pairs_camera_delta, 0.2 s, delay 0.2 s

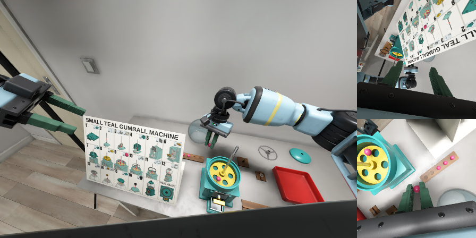R 135 108 515, -15 88 45, -77 -39 50, 15. L -264 1 302, 65 44 62, -25 -65 72, 59. Base. Camera 575, 0 -74 -67

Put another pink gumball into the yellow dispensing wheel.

R: position x=+25 y=-2 z=-37 rotation rx=-4.2 ry=+10.7 rz=+9.8 grip=-5 | L: position x=+0 y=+0 z=+0 rotation rx=+0.0 ry=-0.1 rz=+0.1 | base forward=+0 left=+0 turn_left=+0.0
